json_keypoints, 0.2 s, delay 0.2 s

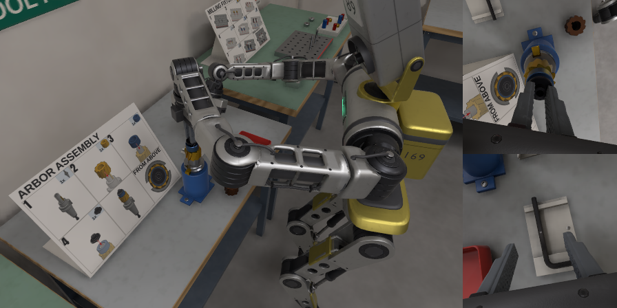R 544 -146 884, 13 48 -87, 96 -26 0, 60. L 509 77 1039, 0 0 -100, -74 67 0, 15. Base. Camera 241 727 1642, 16 -70 -70, -97 -23 1
{"right": {"points": [528.4, -204.0, 987.7, 505.8, -136.0, 883.6, 582.5, -156.9, 883.7]}, "left": {"points": [508.8, 77.3, 1158.6, 496.0, 89.0, 1038.6, 522.2, 65.4, 1038.7]}, "base": [0.0, 0.0, 0.000]}

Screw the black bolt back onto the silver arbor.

{"right": {"points": [527.9, -204.3, 988.0, 505.3, -136.2, 883.9, 582.1, -157.1, 883.9]}, "left": {"points": [507.7, 77.3, 1158.6, 508.8, 87.1, 1038.5, 507.5, 66.9, 1038.6]}}
